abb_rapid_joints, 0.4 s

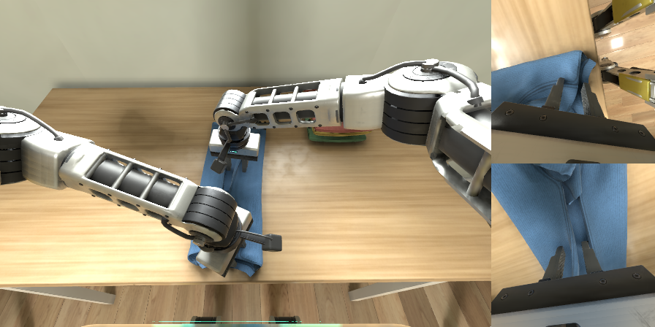R joints 76 3 -107 70 -102 68 -100, 462 24 822, 7 0 -100, 14 99 1, 31. L joints 66 23 -110 123 -127 72 -10, 238 20 823, 0 -14 -99, -88 46 -6, 32. Torso joints 461. Base. Head 0 54. Camera 113 0 1324, 58 0 -81, 0 -100 0
T_ROB_R: MoveAbsJ [76.1,3.5,-107.1,70.3,-102.1,67.6,-100.1], vmax, fine, tool0;
T_ROB_R: g_MoveTo 31.3;
T_ROB_L: MoveAbsJ [66.4,23.0,-110.2,122.6,-127.3,71.5,-10.2], vmax, fine, tool0;
T_ROB_L: g_MoveTo 32.1;
Set_torso [461.2];
Set_base [0.0,0.0,0.0];
Set_head [0.0,54.4];

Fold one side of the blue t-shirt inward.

T_ROB_R: g_MoveTo 14.3;
T_ROB_L: MoveAbsJ [66.2,23.1,-110.4,123.0,-127.7,71.7,-9.9], vmax, fine, tool0;
T_ROB_L: g_MoveTo 14.1;
Set_base [-0.1,0.0,0.0];
